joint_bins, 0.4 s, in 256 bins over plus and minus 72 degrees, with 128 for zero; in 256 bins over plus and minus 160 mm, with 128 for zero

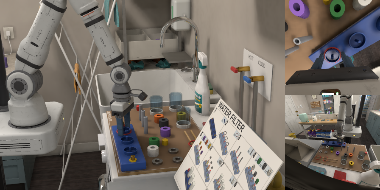R joints 9 22 134 0 24 14, 428 -58 55, 1 0 -100, -39 -92 0, 57. Torso joints 525. Base. Camera 450 -1549 708, 3 94 -33, 100 -5 -3

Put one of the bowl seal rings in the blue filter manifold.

128 128 127 127 129 129 158 128 128 128 128
